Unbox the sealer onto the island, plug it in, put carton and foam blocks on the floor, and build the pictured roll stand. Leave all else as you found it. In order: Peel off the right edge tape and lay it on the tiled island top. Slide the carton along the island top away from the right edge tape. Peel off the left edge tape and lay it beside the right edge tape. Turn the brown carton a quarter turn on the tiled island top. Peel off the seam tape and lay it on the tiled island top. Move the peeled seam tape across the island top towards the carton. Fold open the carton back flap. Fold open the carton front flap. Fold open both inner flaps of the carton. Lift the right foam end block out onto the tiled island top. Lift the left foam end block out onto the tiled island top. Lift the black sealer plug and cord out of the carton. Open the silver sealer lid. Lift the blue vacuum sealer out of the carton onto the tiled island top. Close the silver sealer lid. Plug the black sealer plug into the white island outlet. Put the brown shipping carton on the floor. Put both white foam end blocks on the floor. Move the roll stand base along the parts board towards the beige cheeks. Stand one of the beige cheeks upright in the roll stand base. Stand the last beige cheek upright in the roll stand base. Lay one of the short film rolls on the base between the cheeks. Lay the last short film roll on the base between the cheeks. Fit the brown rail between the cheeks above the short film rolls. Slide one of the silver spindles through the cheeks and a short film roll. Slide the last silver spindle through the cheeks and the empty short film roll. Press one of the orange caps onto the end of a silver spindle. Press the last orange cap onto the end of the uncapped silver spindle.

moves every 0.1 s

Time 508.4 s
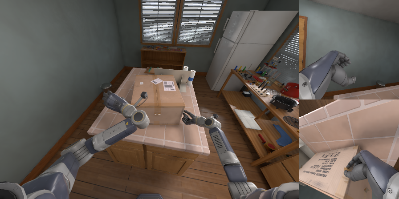C541 R568649382452500588500600500000t517535625i516557626m506544575r490540566l478539560e587627259 L451591362463545581579562501045t515483625i521423626m504423625r488423622l473421609e424613293 E500541

Rt498506499i501495500
Rt498501499i501495500
Rt499510497i502492497m500500499
Rt502531485i506472484m500500497r500500497l501501498
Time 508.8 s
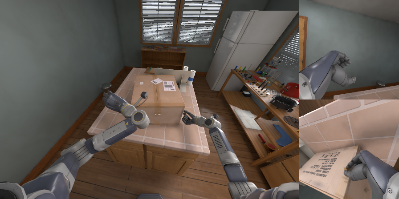C541 R568649382452500588500600500000t517536625i517554626m506544574r490540566l478539560e587627259 L451591362463545581579562501045t515483625i521423626m504423625r488423622l473421609e424613293 E500541

R498499499500500500500t506548470i510458468
Rt507553462i512454461m500500497r500500497l501500497
Rm500500497r500500497l501500497
Rm500500497r500500497
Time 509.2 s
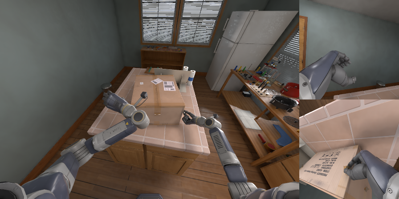C541 R568648382452499588500600501000t520541624i517553625m506544570r490540562l479539556e587627260 L451590362463545581579562501045t515483625i521423626m504423625r488423622l473421609e424613294 E500541

Rm500500497r500500497l500500498
Rm500500497r500500497l500500498
hold
Rm500500497r500501497l500501498
hold
Rm500500497l500501498
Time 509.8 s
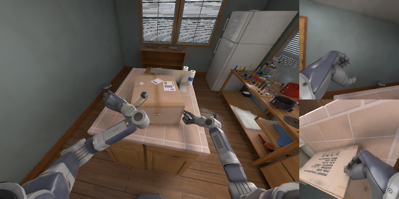C541 R568648382452499588500600501000t520541624i517553625m506544565r490541557l479540552e587627260 L451591362463545581579562501045t515483625i521423626m504423625r488423622l473421609e424613294 E500541

hold
Rm500501498r499501499l500501499
hold
R499502499
R503500499499500492500r500502499e507496502
R508498499499500485500
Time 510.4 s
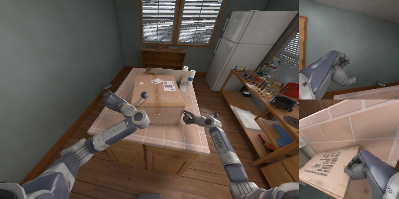C541 R569648382452502588507600501000t521541624i516554625m506545563r490543556l478542551e588626259 L451590362463545581579562501045t515483625i521423626m504423625r488423622l473421609e424613293 E500541

R510497499499500481500
R510496499499500481500
R510496499499500481500
R511495500499500480500
